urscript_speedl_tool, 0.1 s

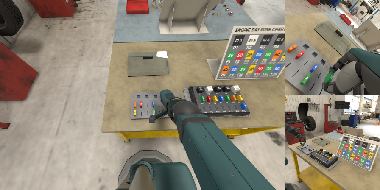R 97 500 209, 0 100 0, -4 0 100, 13, tips 15 27 124, 15 66 125, 7 44 64. Base. Head 88 62. Camera 613, 0 88 47, 100 0 0

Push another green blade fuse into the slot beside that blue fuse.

speedl(in_tool([0.000, 0.000, 0.000, 0.00, 0.00, 0.00]), a=5)
rq_move(255)
set_thumb([0.000, 0.000, 0.000])
set_index([0.000, 0.000, 0.000])
set_middle([0.000, 0.000, 0.000])
set_base([0.024, 0.000, 0.00])
set_head([0.00, 0.00])
